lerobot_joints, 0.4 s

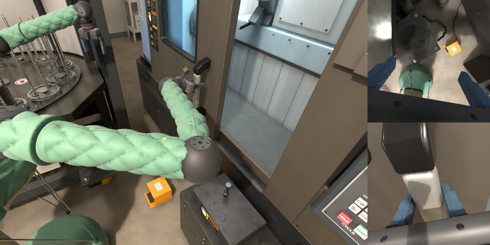R joints 65 87 -74 119 7 -64 91, 752 -656 1058, 82 -52 -26, -53 -85 0, 44. L joints 91 22 -74 91 90 -106 68, 808 -17 1146, 0 0 -100, 0 -100 0, 110. Torso joints 653. Camera -178 -833 1580, 74 20 -64, 27 -96 0
{"right_j1.pos": 65.4, "right_j2.pos": 87.0, "right_j3.pos": -74.3, "right_j4.pos": 119.2, "right_j5.pos": 7.3, "right_j6.pos": -63.7, "right_j7.pos": 91.1, "right_grip.pos": 40, "left_j1.pos": 90.7, "left_j2.pos": 22.4, "left_j3.pos": -73.6, "left_j4.pos": 90.5, "left_j5.pos": 90.3, "left_j6.pos": -106.5, "left_j7.pos": 68.4, "left_grip.pos": 100, "t1.pos": 652.8}

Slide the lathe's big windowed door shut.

{"right_j1.pos": 62.4, "right_j2.pos": 99.0, "right_j3.pos": -75.6, "right_j4.pos": 120.6, "right_j5.pos": 5.7, "right_j6.pos": -53.2, "right_j7.pos": 96.2, "right_grip.pos": 31, "left_j1.pos": 90.7, "left_j2.pos": 22.2, "left_j3.pos": -73.6, "left_j4.pos": 90.5, "left_j5.pos": 90.3, "left_j6.pos": -106.5, "left_j7.pos": 68.4, "left_grip.pos": 100, "t1.pos": 652.7}
